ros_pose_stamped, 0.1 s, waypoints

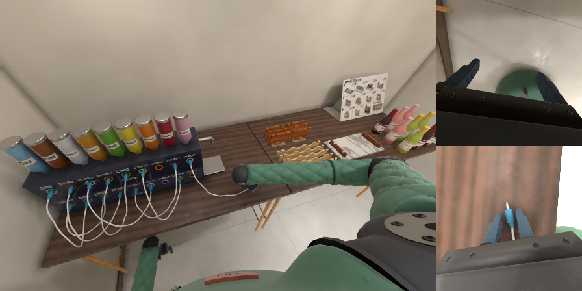R 527 -336 815, 13 -48 -87, -97 -26 0, 27. L 439 243 429, 0 0 -100, 0 -100 0, 110. Base. Camera 135 -26 1608, 66 -19 -72, -28 -96 0
right_pose: {position: {x: 0.5272, y: -0.3362, z: 0.8154}, orientation: {x: 0.767, y: -0.587, z: 0.207, w: 0.157}}
right_gripper: {position: 0.0273}
left_pose: {position: {x: 0.4395, y: 0.2425, z: 0.4291}, orientation: {x: -1.000, y: 0.000, z: 0.001, w: 0.001}}
left_gripper: {position: 0.1100}
base: {forward: 0.0000, left: 0.0000, turn_left: 0.000}

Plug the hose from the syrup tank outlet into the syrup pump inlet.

right_pose: {position: {x: 0.5271, y: -0.3368, z: 0.8158}, orientation: {x: 0.767, y: -0.587, z: 0.206, w: 0.157}}
right_gripper: {position: 0.0003}
left_pose: {position: {x: 0.4394, y: 0.2424, z: 0.4291}, orientation: {x: -1.000, y: 0.000, z: 0.001, w: 0.000}}
base: {forward: 0.0001, left: -0.0006, turn_left: 0.000}
